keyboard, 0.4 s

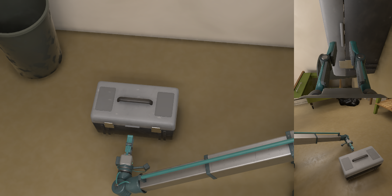R -157 1680 749, 13 0 99, 0 100 0, 26. Camera 1808, -4 87 50, 100 5 0

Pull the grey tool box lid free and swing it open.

> d4 r2 w33
